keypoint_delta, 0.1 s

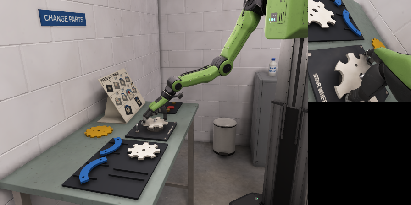R -5 460 1178, -1 99 13, -96 3 -26, 96, tips 21 5 126, 24 132 109, 2 114 125, -10 40 66. Base. Camera 512, -1 29 96, 100 5 0

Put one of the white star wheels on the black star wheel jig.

R500505500493499498507499502t499518500i500500500m501483503r500499501 B500500500
